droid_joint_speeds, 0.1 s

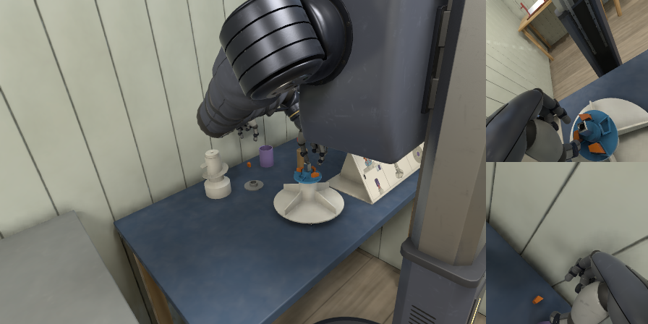R joints 56 35 -70 72 46 -48 32, 666 -209 135, -1 0 -100, 98 19 -1, 34, tips 15 12 124, 15 78 125, 6 44 74, -10 40 66, -21 39 60. L joints 59 -12 -87 68 95 -91 -94, 307 -160 159, -1 0 -100, 99 10 -1, 16, tips 15 -25 124, 15 -69 125, 7 -44 72, -10 -42 63, -21 -39 57. Torso joints 761. Base. Camera -217 512 587, 71 -55 -44, -65 -75 -11

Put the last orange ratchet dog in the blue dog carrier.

[-0.23, -0.36, -0.01, -0.61, -0.42, 0.31, 0.41, 0.78, 0.000, 0.027, 0.000, 0.000, 0.000, 0.000, 0.000, 0.000, 0.000, 0.000, 0.000, 0.000, 0.000, 0.000, 0.000, 0.45, 0.53, -0.01, 0.64, 0.48, 0.31, 0.60, 0.83, 0.000, 0.000, 0.000, 0.000, 0.000, 0.000, 0.000, 0.000, 0.000, 0.000, 0.000, 0.000, 0.000, 0.000, 0.000, 0.005, 0.000, 0.000, 0.00]
